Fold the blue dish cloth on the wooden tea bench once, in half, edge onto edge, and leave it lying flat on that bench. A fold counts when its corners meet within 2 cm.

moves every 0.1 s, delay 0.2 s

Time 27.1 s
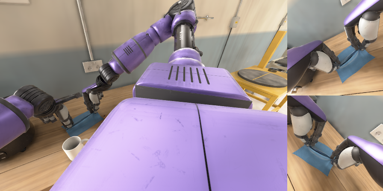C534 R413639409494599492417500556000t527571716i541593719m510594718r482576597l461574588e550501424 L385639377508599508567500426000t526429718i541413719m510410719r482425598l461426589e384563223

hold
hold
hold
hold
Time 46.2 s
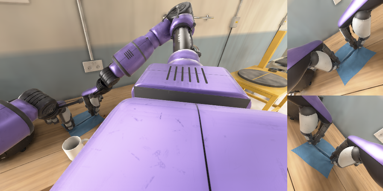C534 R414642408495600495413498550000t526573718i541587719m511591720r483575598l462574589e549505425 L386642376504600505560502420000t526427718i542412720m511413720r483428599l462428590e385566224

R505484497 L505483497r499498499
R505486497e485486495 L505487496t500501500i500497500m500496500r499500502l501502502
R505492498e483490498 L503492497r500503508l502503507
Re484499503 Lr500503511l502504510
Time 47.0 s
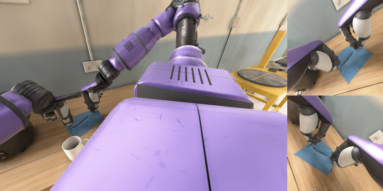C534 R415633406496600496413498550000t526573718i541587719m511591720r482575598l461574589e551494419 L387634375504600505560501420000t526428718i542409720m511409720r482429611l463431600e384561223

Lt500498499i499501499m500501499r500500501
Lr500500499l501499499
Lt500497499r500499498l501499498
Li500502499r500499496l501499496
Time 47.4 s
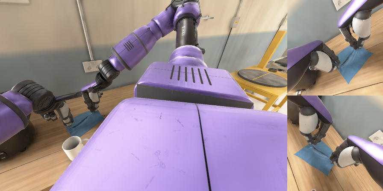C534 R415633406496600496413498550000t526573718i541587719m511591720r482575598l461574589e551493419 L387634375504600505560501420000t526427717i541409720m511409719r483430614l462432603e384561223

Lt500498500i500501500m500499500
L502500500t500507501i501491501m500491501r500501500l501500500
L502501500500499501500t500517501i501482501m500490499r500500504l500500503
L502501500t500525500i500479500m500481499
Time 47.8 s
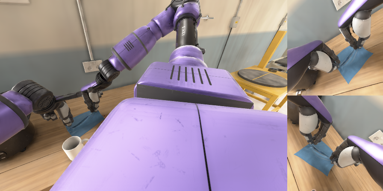C534 R415633406496600496413498550000t526573718i541587719m511591720r482575598l461574589e551493419 L387634375504600505560501420000t526427717i542409720m511408719r483429610l463431599e384561223

L502501501i499484500m500482500r500500504l500500503
L502501501i499491499l500501502
L503501500e502503502
L503501500
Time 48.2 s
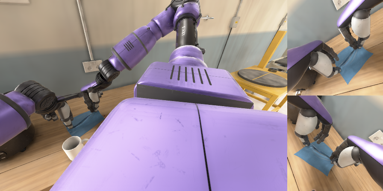C534 R415633406496600496413498550000t526573718i541587719m511591720r482575598l461574589e551493419 L388634376503600505561502421038t526451717i541386720m511387719r483429615l463431603e385561224

L502501500l501500500
L502501500
L502501501
hold
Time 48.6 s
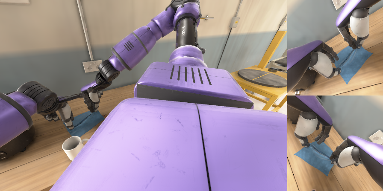C534 R415633406496600496413498550000t526573718i541587719m511591720r482575598l461574589e551493419 L388636376503600505561502420042t526453717i541384719m511384719r483429616l463432604e385561225

L502500500
hold
hold
hold
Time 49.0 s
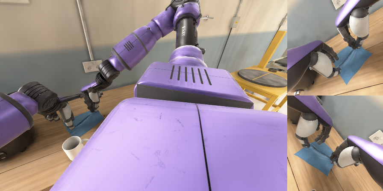C534 R415633406496600496413498550000t526573718i541587719m511591720r482575598l461574589e551493419 L389636377503600505561502420042t526453717i541384719m511384719r483429616l463432604e385561225

L500500499500501500500t500496500i500504500m500505500
L499502499
L498505499t500496500i500504500
L499508499t500497500i500504500m500503500
L500509499t500497500
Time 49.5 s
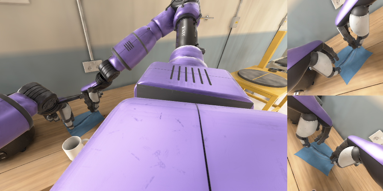C534 R415633406496600496413498550000t526573718i541587719m511591720r482575598l461574589e551494419 L388637377503600504560502420035t527449717i541388719m511389719r483429616l463432604e385562225

L501509498500500500500t500497500
L501509498t500497500m500502500r500500499l500500499
L501508499i500501500m500501500r499500500l500500501
L501505500t500497499m500502499r500500499l500500499
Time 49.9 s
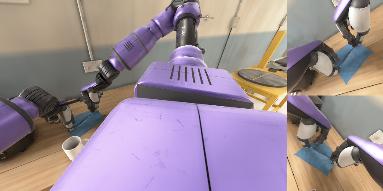C534 R415633406496600496413498550000t526573718i541587719m511591720r482575598l461574589e551494419 L388641376503600504560501420028t527446717i541391719m511391719r483429616l463432604e385564224

L501502500t499501500i500499500m501500500r500500501l500500501
Lt499501500i500500501m500499500
hold
Li500501500l501500500
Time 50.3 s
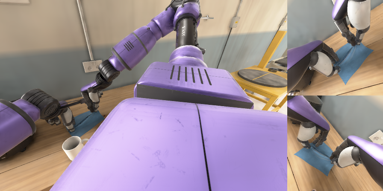C534 R415633406496600496413498550000t526573718i541587719m511591720r482575598l461574589e551494419 L387644376503600504560501420026t527444717i541391719m511392719r483430616l462432604e385566224

hold
L501500499
L501502499
L501504499
L502504499
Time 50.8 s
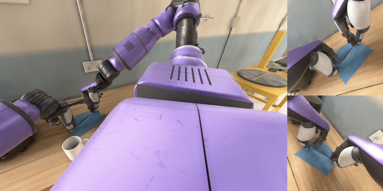C534 R415633406496600496413498550000t526573718i541587719m511591720r482575598l461574589e551494419 L387644376503600504560502420027t526445717i541392719m511391719r483429616l463432605e385566224

L502502499
L501503499
Lt501498500i500502500m500501500r500500497l500500498
Lt501495499i500503499m500502499r500500495l501500495
Lr500500495
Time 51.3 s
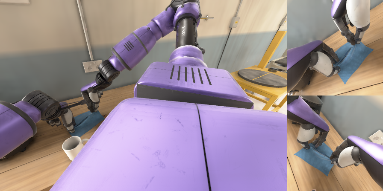C534 R415633407496600496413498550000t526573718i541587719m511591720r482575598l461574589e551494420 L387645376503600504560501420026t526444717i541392719m511391719r483429616l463432605e385567225

Lr500500495l501499496
Lt500499500m500501500r500500495l501499496
Lr500499495l501499496
Lr500499495l500499496
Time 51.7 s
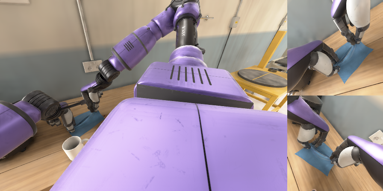C534 R415633406496600496413498550000t526573718i541587719m511591720r482575598l461574589e551494420 L387645376503600504560501420020t527440716i541395718m511393718r483430610l463431599e385567225

Lt500499500l500499497
L501502499501500500500t501493498i499504499m500503499r499498497l500499498
L501502499501499500500t501486496i499507498m500507498r499498497l500499498
Lt501486496i499507498r499498497l500499497
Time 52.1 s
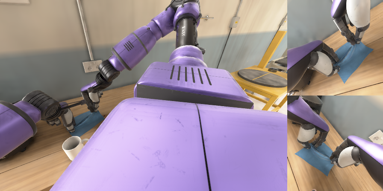C534 R415633406496600496413498550000t526573718i541587719m511591720r482575598l461574589e551494420 L387645376503600504560501420020t526440716i541395718m511394718r483429605l463430594e385567225

L501502500r500498496l500499497
Lt501495499i500503500m500502500l500499497
L502501499m500502500r500498497l500499498
L502502499t500497500i500503500m500502500r499498498
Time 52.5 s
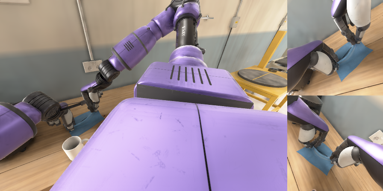C534 R415633406496600496413498550000t526573718i541587719m511591720r482575598l461574589e551493419 L387646376503600505560502420000t528426712i540402716m511401716r482427601l462428591e385568224

Lt500496499i499503499m500503500
Lt500495499i499504499
Lm500503500
Lt501494499
Li500505499
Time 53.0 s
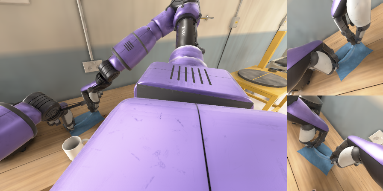C534 R415633406496600496413498550000t526573718i541587719m511591720r482575598l461574589e551494420 L387646377503600505560502420000t527426713i540403717m511404716r482425598l461427589e385568224

Lt501493498i500506499m500503499
hold
Lt501492497m500504499
Li499506498
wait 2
L503502499
hold
L502501499
R501499500 L502499499499501500500
R501499500501500499500 L502497499
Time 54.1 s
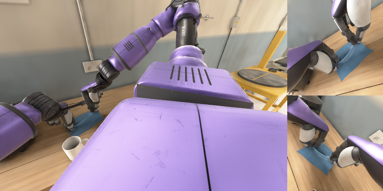C534 R415633406496600496413498550000t526573718i541587719m511591720r482575598l461574589e551494420 L387646376503600505561502420000t528426714i541404718m511405716r482425598l461427589e385568224

L502496500
L501495500t501491497
R502498500500499501500 L501496499
L502495499
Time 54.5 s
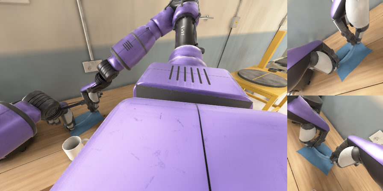C534 R415633407497600496413499550000t526573718i541587719m511591720r482575598l461574589e550493419 L388645376503600505560502420000t528426714i541404718m511406716r482425598l461427589e385568224

L502493498
L501489498i499506498
L500486497
R503499500 L500484497
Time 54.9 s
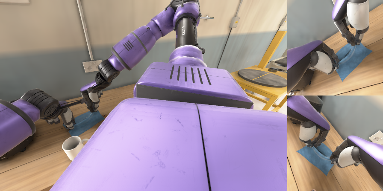C534 R415633406496600496413498549000t526573718i541587719m511591720r482575598l461574589e551493419 L388643376503600505560502420000t528426714i541404718m511405716r482425598l461427589e385567224

L501483497
R503499501 L501485497
L501488497e500496501
L501493498
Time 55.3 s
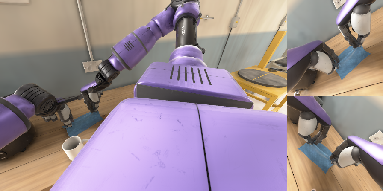C534 R415633407496600496413498549000t526573718i541587719m511591720r482575598l461574589e551493419 L387636375503600505560502420000t528426714i541404718m511405716r482425598l461427589e384564223

L501496499
hold
hold
hold
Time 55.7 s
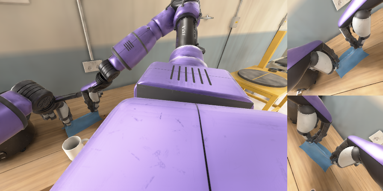C534 R415633407496600496413498549000t526573718i541587719m511591720r482575598l461574589e551493419 L387633375503600505560502420000t528426714i541404718m511405716r482425598l461427589e383561223

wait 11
R503494499500501499500 L502494498
R505489497 L503489496499500499500
R509483493499500498500 L507483493498500499500
R513480490499500497500 L512480490497500498500
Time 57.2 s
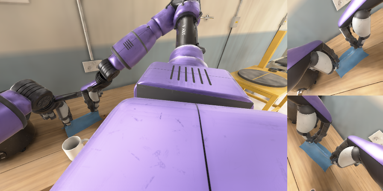C534 R416632406497600496413499550000t526573718i541587719m511591720r482575598l461574589e551492418 L388632374503600504560501420000t528426714i541404718m511405716r482425598l461427589e384561222

R516479487499500497500 L516480486497500498500e499486500
R518481485499500496500 L517482484497501498500e497475497
R518484486498500495500 L517484485496501498500e498480496
R516489487498500496500e487484490 L515488487496500498500e500492499
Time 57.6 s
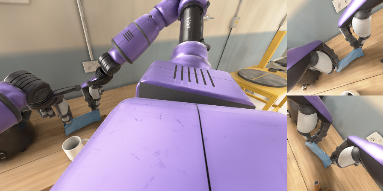C534 R421624401500600494413503550000t526573718i541587719m511591720r482575598l461574589e553482411 L393624369506600501560497420000t528426714i541404718m511405716r482425598l461427589e383556222

R512493491499500497500e491500502 L511492490497500498500
R510497495499500497500e489505508 L508496493
R506499496e485504508 L505499496
hold
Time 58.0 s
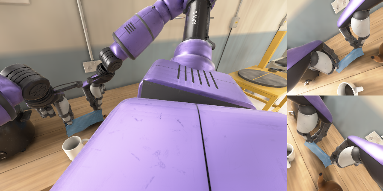C534 R427620396503600492414507550000t526573718i541587719m511591720r482575598l461574589e557475404 L399620364508600499560494420000t528426714i541404718m511405716r482425598l461427589e381548220

hold
R502499501
hold
hold
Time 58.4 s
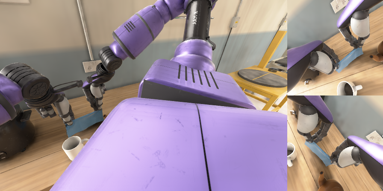C534 R428620396505600491414509550000t526573718i541587719m511591720r482575598l461574589e558475404 L399620364509600497560493420000t528426714i541404718m511405716r482425598l461427589e381548220

hold
hold
hold
hold
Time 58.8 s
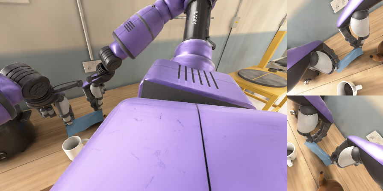C534 R428620396505599491414509550000t526573718i541587719m511591720r482575598l461574589e558475404 L399620364509600497559493420000t528426714i541404718m511405716r482425598l461427589e381548220

hold
hold
hold
hold
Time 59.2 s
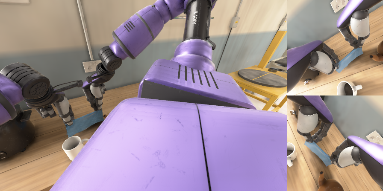C534 R428620396505599491414509550000t526573718i541587719m511591720r482575598l461574589e558475404 L399620364509600497559493420000t528426714i541404718m511405716r482425598l461427589e381548220

R500501503499499498500 L499500501498500499500
R497503505498499496500 L496502504495500497500
R492506509497500496500 L491506508495500496500
R489508512497500497500e462505514 L488509510496499497500
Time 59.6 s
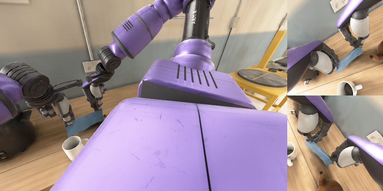C534 R427620396507599490414511549000t526573718i541587719m511591720r482575598l461574589e556475405 L399620364510599495559490420000t528426714i541404718m511405716r482425598l461427589e382548221

R487510514 L487510512499499500500
R486510515 L485510513503500503500
R486512514502500504500 L484512512506500504500
R486513514504500507500 L484514512507499505500
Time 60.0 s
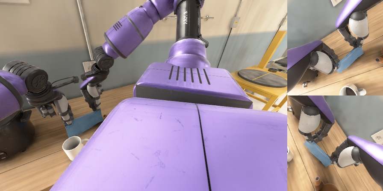C534 R422625401513598487414518548000t526573718i541587719m511591720r482575598l461574589e546475407 L394625369514598489559483421000t528426714i541404718m511405716r482425598l461427589e388550228

R487516514505501508500 L485517512508499506500
R488518515504501508500 L486518512509499506500e495516496
R488520514504500508500 L486519511508500506500
R488519512504500507500 L486519510507500505500
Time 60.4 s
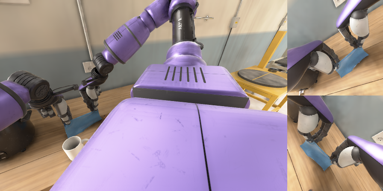C534 R414632408506599491413509549000t526573718i541587719m511591720r482575598l461574589e542483414 L386632376508600498559493420000t528426714i541404718m511405716r482425598l461427589e388555228

R490517511504501506500 L489517509506499504500
R492514510503500506500e492539520 L490514508506499504500
R495510507502500505500 L493510505504500503500
R497506504502500503500 L496507503503500502500
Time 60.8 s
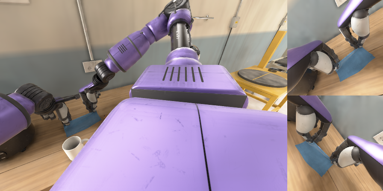C534 R408640413498600496413500549000t526573718i541587719m511591720r482575598l461574589e544500424 L380640381502600506560504420000t528426714i541404718m511405716r482425598l461427589e387560227

R500502502 Lm499504499
R502500501
Li498507498
L501499499
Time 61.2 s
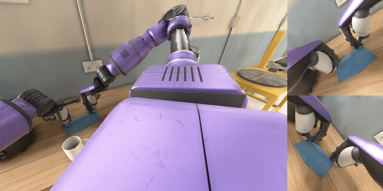C534 R406643415494600497413496549000t526573718i542587719m511591720r482575598l461574589e545507427 L378643383499600509560508420000t528426714i541404718m511406717r482425598l461427589e387563226

Lt501491497
Lt501490497
hold
R503498499 L502498498
R505494497500501501500 L503495497500501500500t501490497i499508498m500504498
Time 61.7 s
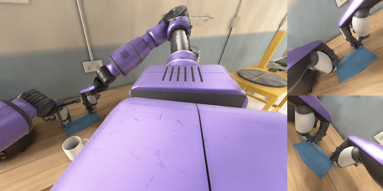C534 R406643415494600497413496549000t526573718i542587719m511591720r482575598l461574589e546508427 L378643383499600509560508420000t527426714i541404718m510406717r482425598l461427589e386563226

R509489494500503500500 L505491495499502499500
R514482489500503499500 L509485491499503499500
R516477485499503497500 L512480488498503499500t501489496i498508497m500505498
R518474482498504496500 L512478486497503498500e496491496
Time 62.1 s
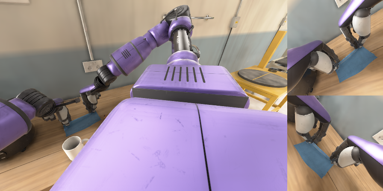C534 R408641413493600497414495551000t526573718i542587719m511591720r482575598l461574589e548507427 L379641382500600509559507419000t528426715i542405719m510406717r482425598l461427589e386562225

R518472482498504495500e484463483 L514479486496504497500i498508497e497490497
R518474483499503495500e485464483 L513479487495505497500
R517476483498503496500e486468484 L512480487495504497500
R515480485498502496500e485474486 L510484489496503497500
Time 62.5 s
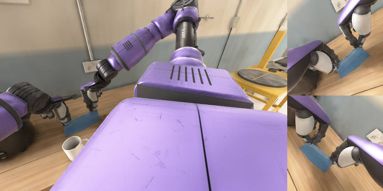C534 R414630406495600495417499556000t526573718i542587719m511591720r482575598l461574589e552495420 L384633376502600506555504416000t528426715i541405719m510407717r482425598l461427589e382556221

R513485488498501496500e484480490 L510488491497503498500
R510492491499501497500e482488496 L508493492
R507495494500501498500 L506496494499501499500
L504499497499501499500
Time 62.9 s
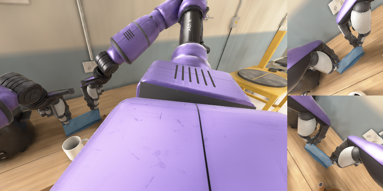C534 R421622399499600493420503560000t526573718i542587719m511591720r482575598l461574589e554484413 L389626371505600501550498414000t528426715i542405719m511407717r482425598l461427589e381552220

hold
R502499501
hold
hold
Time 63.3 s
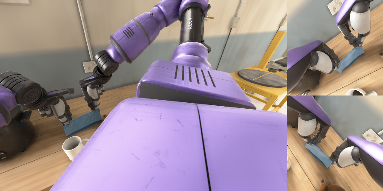C534 R422621398500600494421504561000t526573718i542587719m511591720r482575598l461574589e554483411 L390625370506600500549497413000t528426715i542405719m511407717r482425598l461427589e380552219

hold
hold
hold
hold
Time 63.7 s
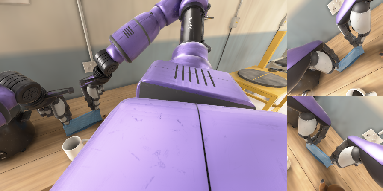C534 R422621398500600493420504560000t526573718i542587719m511591720r482575598l461574589e554482411 L390625370506600500549497413000t528426715i542405719m511407717r482425598l461427589e380552219

hold
hold
hold
R500504501499500500500 L500503500499500500500
R499509503499500499500 L499508502
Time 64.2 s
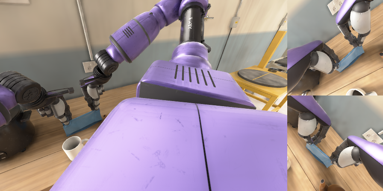C534 R422621398500600493420504560000t526573718i542587719m511591720r482575598l461574589e554482411 L390625370506600500549497413000t528426715i542405719m511407717r482425598l461427589e380552219

R496516507500499500500 L497514505500499501500
R492520510501498502500 L494517506501498501500
R491523512502498503500 L491519508503498501500
R489524514503498504500e480537526 L489520510503498502500
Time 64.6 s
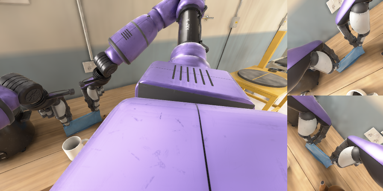C534 R421625399501600493420505560000t526573718i542587719m511591720r482575598l461574589e552485414 L389629371506600499550496413000t528426715i542405719m511407717r482425598l461427589e382554221

R488524515502498504500e481538524 L488519510503498502500
R489522514502498504500e483538522 L489516510504498503500
R491517512502499504500 L492512508505498503500
R494512508502499504500 L495509506504498502500
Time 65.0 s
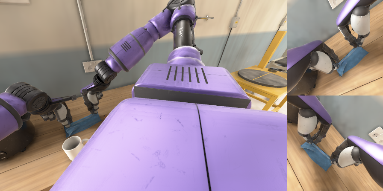C534 R415636405499600495418502557000t526573718i542587719m511591720r482575598l461574589e547497422 L384638376505600502552499415000t528426715i542405719m511407717r482425598l461427589e384560223

R498505504 L497504503
R501500502 L500500500
L501498498501500501500
hold
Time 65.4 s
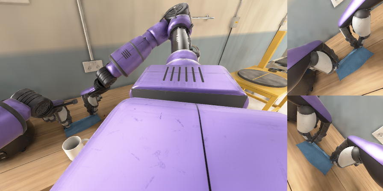C534 R411642409496600497417498555000t526573718i542587719m511591720r482575598l461574589e546506426 L381643379503600506554504416000t528426715i542405719m511407717r482425598l461427589e384563223

hold
hold
hold
hold
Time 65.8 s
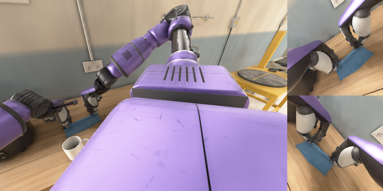C534 R411642409494600497417497556000t526573718i542587719m511591720r482575598l461574589e547507427 L380642379502600507554505416000t528426715i542405719m511407717r482425598l461427589e384563223

hold
hold
R503499500502500502500t501518494i498492497m499491496 L501499499501500501500m500504498
R503499500503500503500t501507497i499501499m500499497r500499503l501498503 L501499500503500502500t500498499i499501499m500498500r500501503l501501503
R502499501502500503500t500489500i500513501m500512499r500497511l501498505 L501499500t499513501i500490500m500488501r500502506l502503510
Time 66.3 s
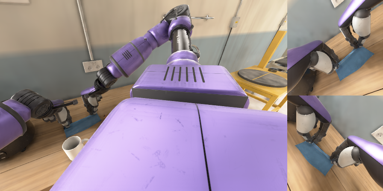C534 R411642409494600497417496555000t526573718i542587719m511591720r482575598l461574589e547507427 L381642379502600507554505416000t528426715i542405719m511407717r482425598l461427589e384563223

R501499502t500479500i500523500m500518499r500498511l502496513 L500498501t499522503i500484501m500482503r500504514l501502509
R500498502t500476501i500513499m500520501r500498507l501497510 L498498501t499522503i500484501m500484502r500502508l501502506
R500498502500500499500t500486501i500513500m500511501r500500504 L499498501t499512502i500492501l500500503
R501498502t500496500i500506500r500500504l500500503 L500499501i500498500m500498500r500500504l500500503e504502505
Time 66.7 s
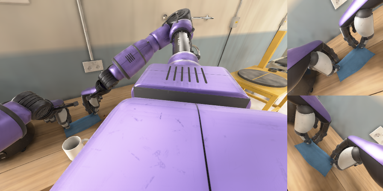C534 R410642410490600500417492555019t527560718i542604720m511605718r482572609l463570599e549511428 L380642380500600509554508416022t527441717i541393719m511392719r482429609l462430598e383563222

R501498502r500500504l501500502 L500499502l501500503
R500499503l501499502 L500498502l501500503
R500499502r500499502 L499499501r500501502l501501502
R500498502r500499502 L498499502r500501502
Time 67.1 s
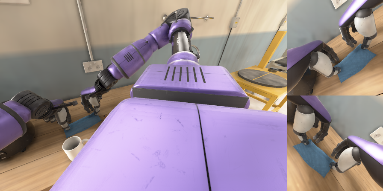C534 R409642411491600500417493555035t527551718i542612719m511613719r483572613l463569604e548510428 L379643381500600509554507416034t526449718i541388719m511388719r482429614l462430602e384563223

R500498502 L499499502l501501501
R501499502e486506504 Ll501501501
R502499501e487506504
Re488506504
